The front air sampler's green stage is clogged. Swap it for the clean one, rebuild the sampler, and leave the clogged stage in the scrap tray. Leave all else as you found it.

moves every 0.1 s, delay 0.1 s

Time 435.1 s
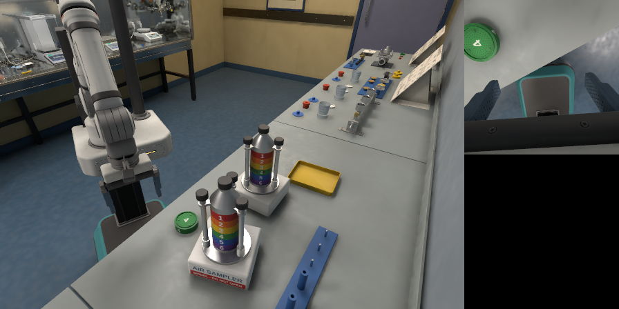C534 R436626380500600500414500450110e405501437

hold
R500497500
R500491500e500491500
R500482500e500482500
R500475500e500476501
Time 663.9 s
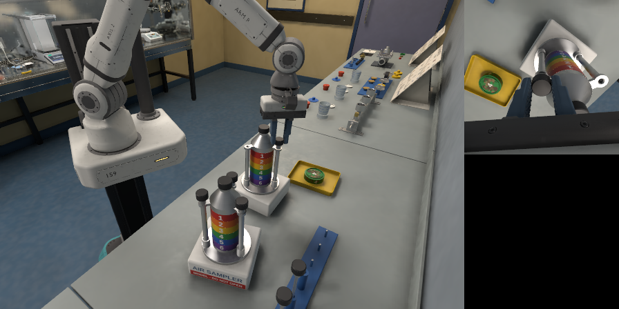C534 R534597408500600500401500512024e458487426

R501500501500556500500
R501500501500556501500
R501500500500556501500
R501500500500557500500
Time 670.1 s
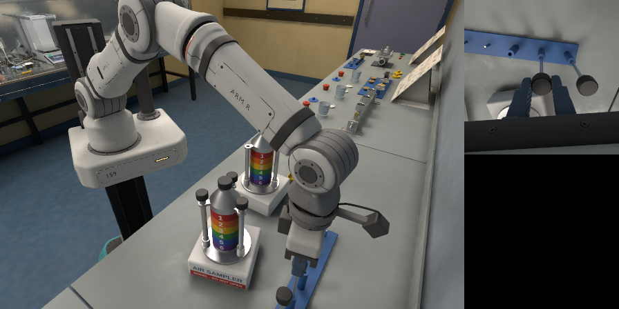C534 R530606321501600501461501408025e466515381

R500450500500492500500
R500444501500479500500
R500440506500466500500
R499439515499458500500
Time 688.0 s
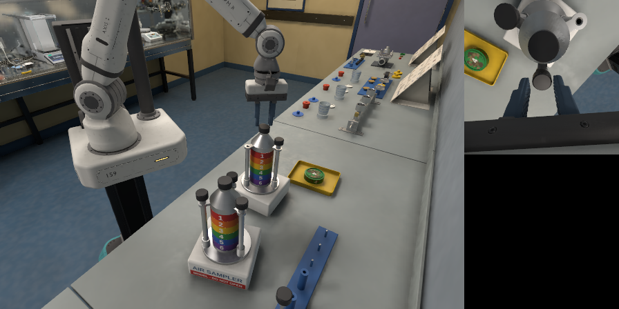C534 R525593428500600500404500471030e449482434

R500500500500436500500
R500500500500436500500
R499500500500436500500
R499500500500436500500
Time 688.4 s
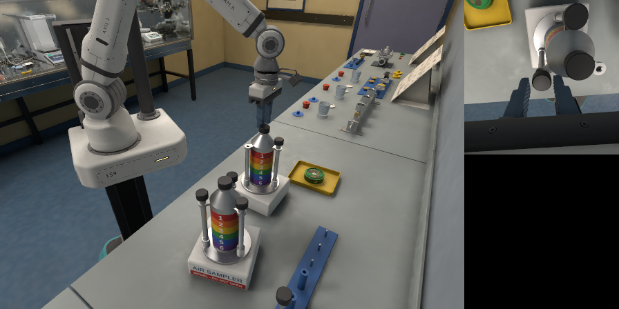C534 R525593428500600500463500407030e449482434

R500499500500435500500
R500500500500435500500
R500500500501436500500
R500500500501436500500
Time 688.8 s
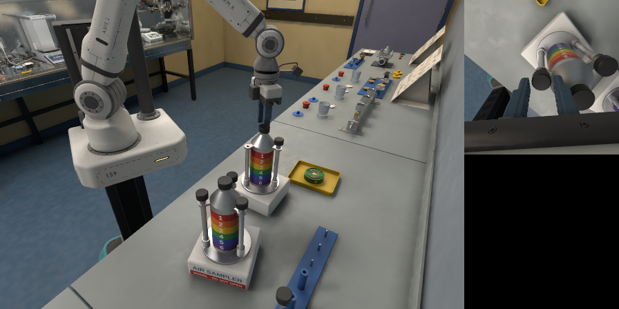C534 R524593428500600500549500413030e448482434

R500499500500436500500
R500500500500436499500
R500500500500436499500
R500500500500435500500
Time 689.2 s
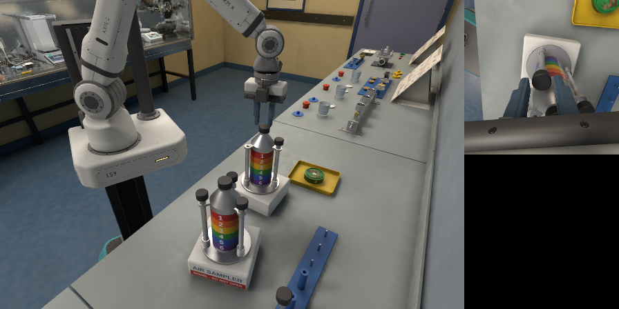C534 R524593428500600500599500484030e448482434

R500500500500435500500
R500503500500436500500
R500506500500436499500
R500509500500436499500
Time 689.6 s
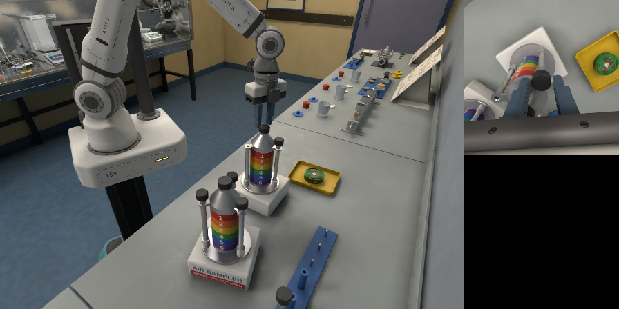C534 R525594428500600500574500568030e449482434

R500509500500445500500
R500505500500468500500
R500501500
hold
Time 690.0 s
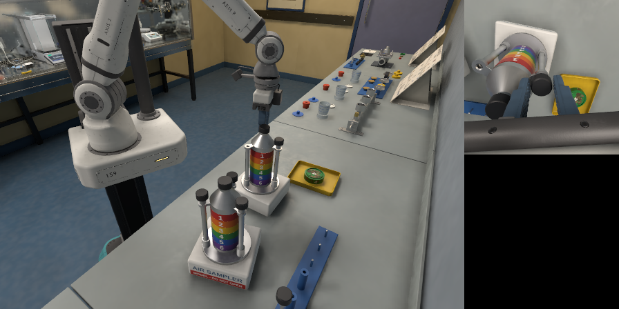C534 R525597428500600500531500595030e450482434

R500500500500500500500
R500500500
R500500500500500500492
hold
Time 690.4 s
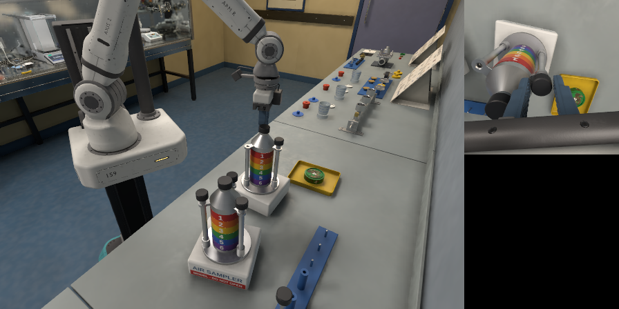C534 R525597428500600500531500595030e450482434

hold
hold
R500500500500502500495
R500500500500520500500
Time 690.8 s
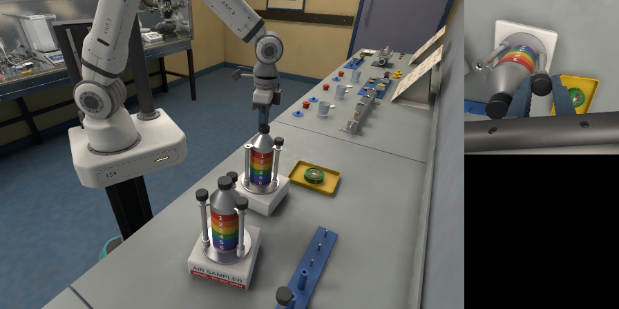C534 R524597428500600500532500595025e450482434

R500500500500544500500
R500500500500560500500
R500500500500564500500
R500500500500564500500
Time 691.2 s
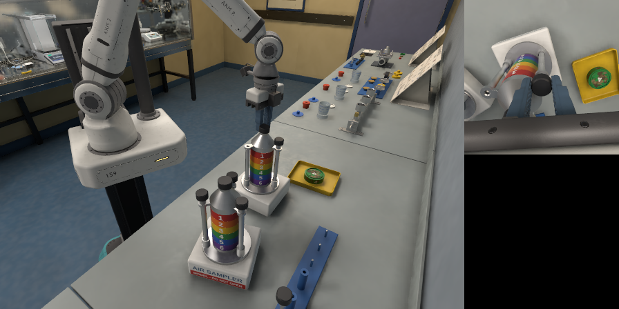C534 R524597428500600500587500550025e450482434

R500500500500564501500
R500500500500564501500
R500500500500565500500
R500500500500565500500
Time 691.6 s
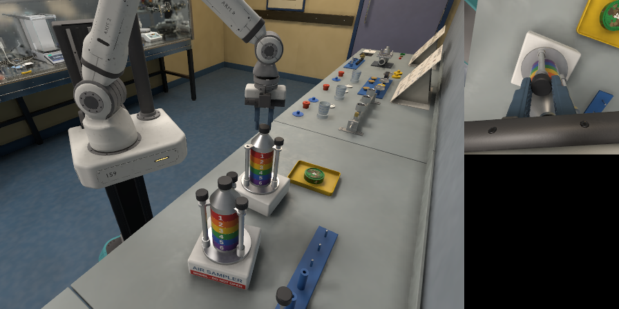C534 R524597428500600500593500464025e450482434

R500500500500564500500
R500500500500564500500
R500500500500564501500
R500500500500564501500
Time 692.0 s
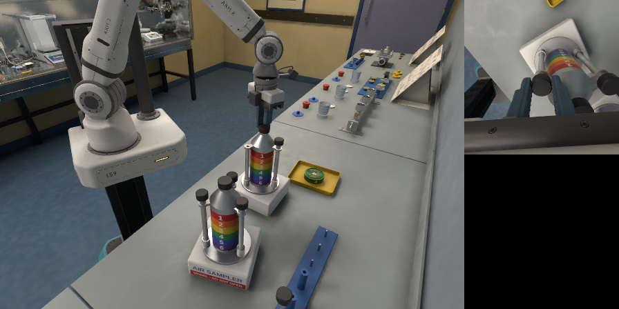C534 R524597428500600500530500404025e450482434

R500500500500565500500
R500500500500565500500
R500500500500564500500
R500500500500564500500
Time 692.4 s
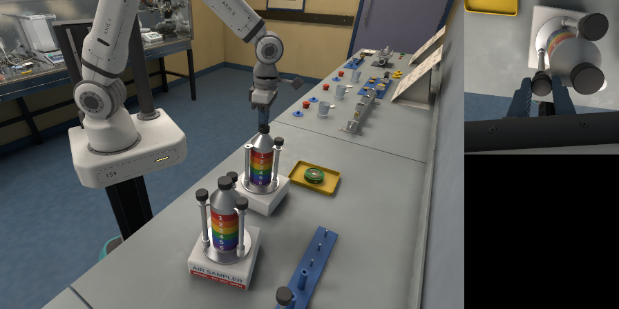C534 R524597428500600500444500417025e450482434

R500500500500565500500
R500500500500565500500
R500500500500564500500
R500500500500564500500
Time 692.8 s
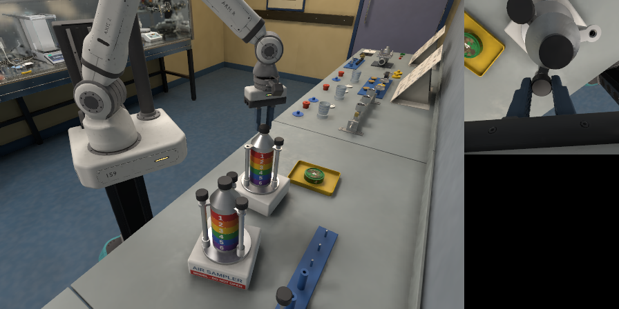C534 R524597428500600500400500493025e450482434

R500500500500564500500
R500500500500565500500
R500500500500565501500
R500500500500564501500
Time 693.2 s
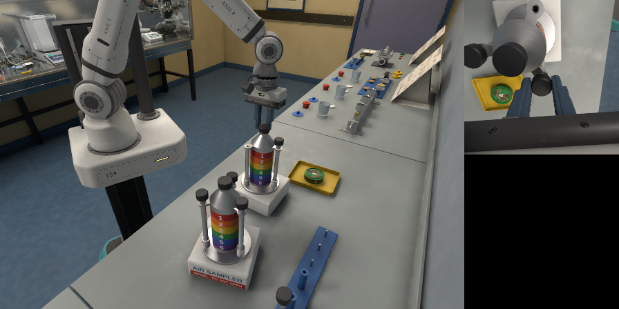C534 R524597428500600500433500574025e450482434

R500500500500562500500
R500500500500544500500
R500500500500521500500
hold
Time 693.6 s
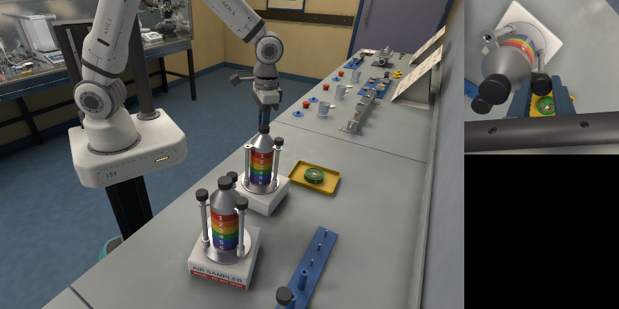C534 R524597428500600500487500599025e450483434

hold
R500500500500500500515
R500500500500500500505
hold
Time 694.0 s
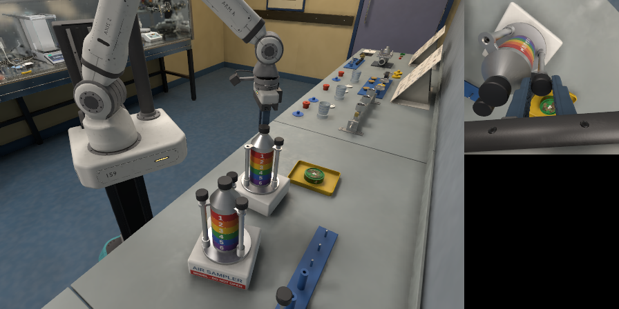C534 R525597428500600500488500599034e450483434

hold
R500499500500498500500
R500496500500479500500
R500492500500456500500
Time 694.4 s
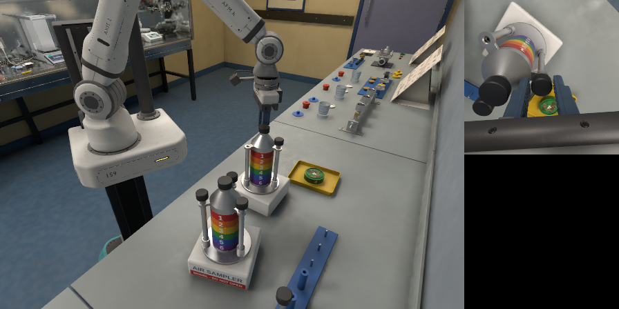C534 R525597428500600500478500598030e450482434

R500491500500440500500
R500492500500436500500
R500495500500436500500
R500498500500436500500
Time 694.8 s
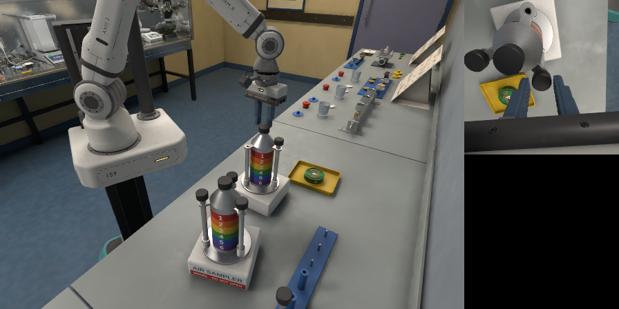C534 R525593428500600500412500548030e449482434

R500500500501436500500
R500500500501435500500
R500500500500436500500
R500500500500436500500
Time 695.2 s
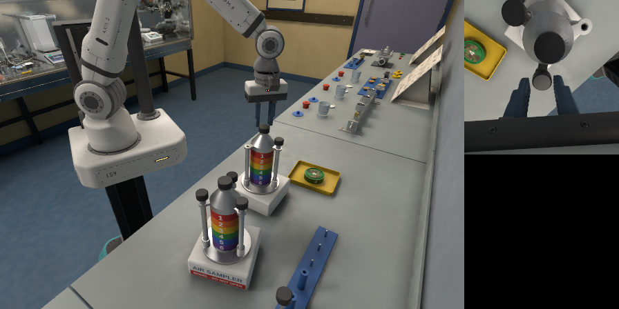C534 R525593428500600500408500461030e449482434

R500500500500436500500
R500500500500435500500
R499500500500435500500
R500500500500436500500
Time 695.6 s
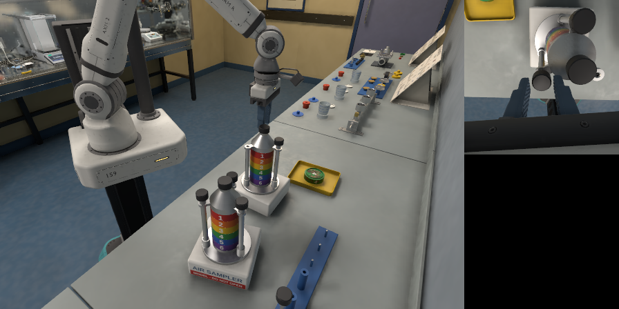C534 R524594428500600500474500404030e449482434

R500500500500436500500
R500500500500436500500
R500499500500436500500
R500499500500436500500
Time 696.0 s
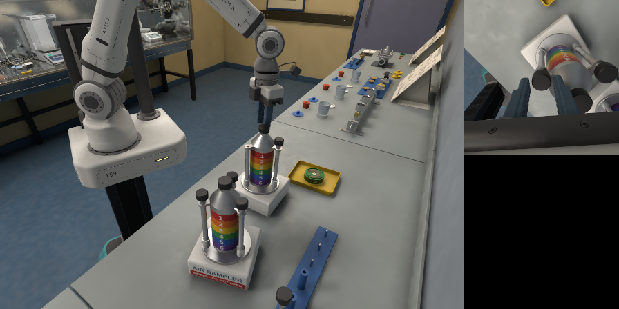C534 R525594428500600500559500419030e449482434

R500500500501435500500
R499500500501435500500
R500500500500436499500
R500500500500436499500
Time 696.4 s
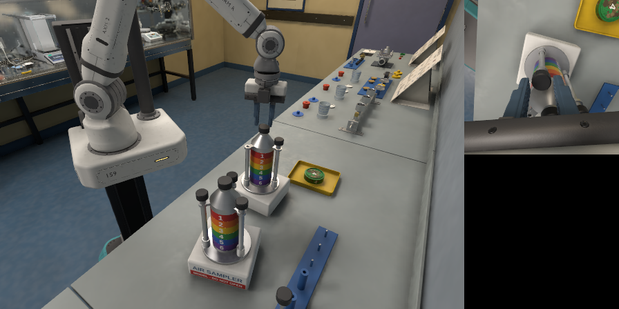C534 R525593428500600500600500496030e449482434

R500502500500436500500
R500505500500436500500
R500508500500435500500
R500509500500437500500
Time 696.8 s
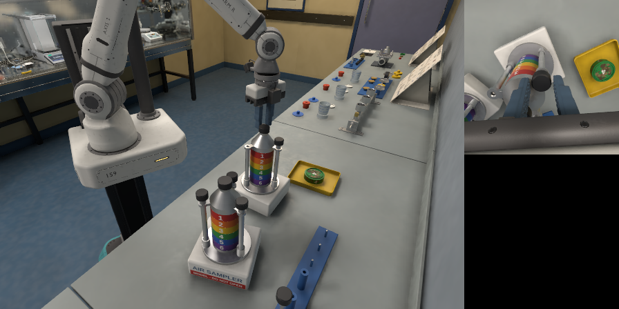C534 R525595428500600500566500576030e450482434

R500506500500456500500
R500503500500480499500
hold
hold
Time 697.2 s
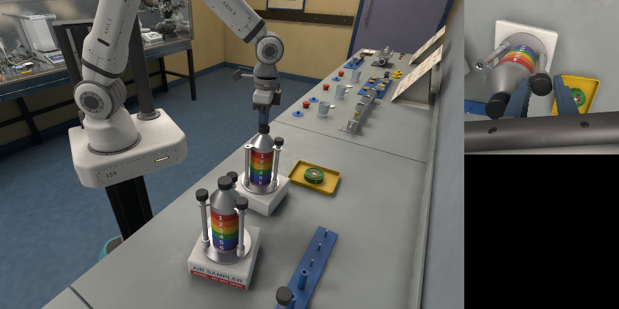C534 R525597428500600500531500595030e450482434

hold
R500500500500500500492
hold
hold
R500499500500500501495
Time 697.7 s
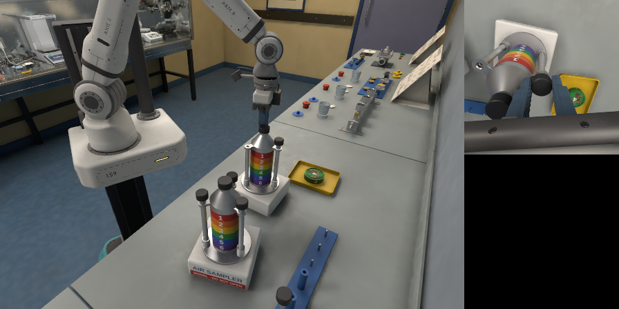C534 R525597428500600500531500595025e450482434

R500499500500510501500
R500499500500533500500
R500499500500553500500
R500499500500562500500
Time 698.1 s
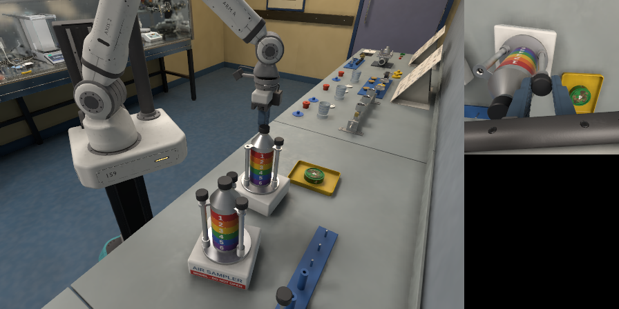C534 R525597428500600500557500582025e451483434

R500499500500564500500
R500499500500565500500
R500499500500565500500
R500499500500564500500
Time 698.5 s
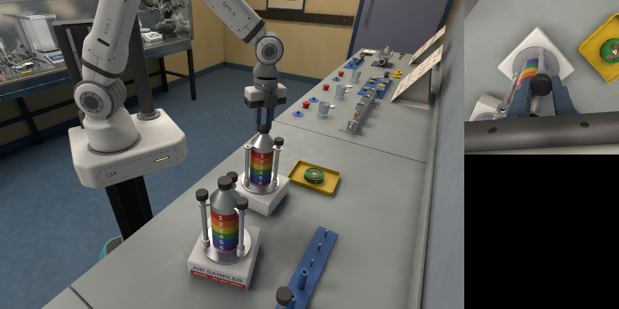C534 R524597428500600500600500507025e450483434

R500499500500564500500
R500499500500564500500
R500499500500564501500
R500499500500564501500
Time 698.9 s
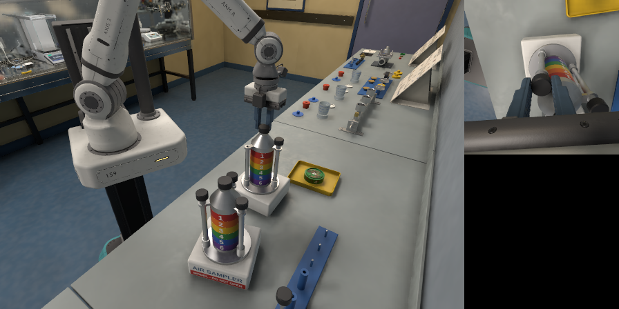C534 R524597428500600500568500427025e450482434

R500499500500565500500
R500499500500565500500
R500499500500565500500
R500499500500564500500
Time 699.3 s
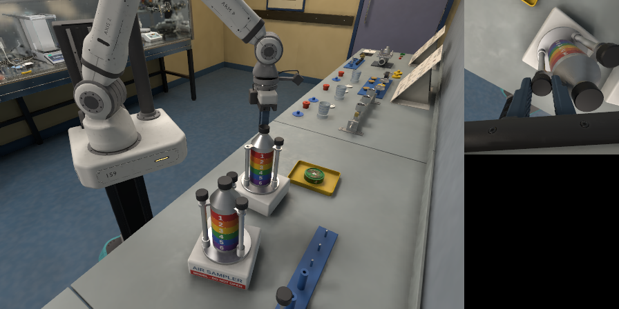C534 R524597428500600500485500401025e450482434

R500499500500564500500
R500499500500564500500
R500499499500565501500
R500499499500565501500
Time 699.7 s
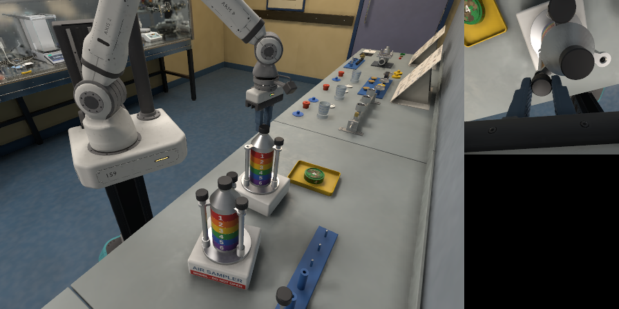C534 R524597428500600500413500450025e450483434

R500499499500565500500
R500499499499564500500
R500499499499564500500
R500499499500564500500
